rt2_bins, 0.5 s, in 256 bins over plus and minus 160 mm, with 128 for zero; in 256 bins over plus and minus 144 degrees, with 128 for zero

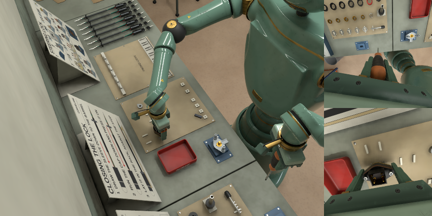R 561 -83 840, 1 0 -100, 0 -100 0, 74. L 358 309 1082, 0 0 -100, -34 -94 0, 29. Base. Camera 793 515 1919, -22 -52 -82, -89 45 -5

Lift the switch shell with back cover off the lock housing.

0 128 128 112 128 128 128 106 128 128 128 128 128 128 255 128 128 128
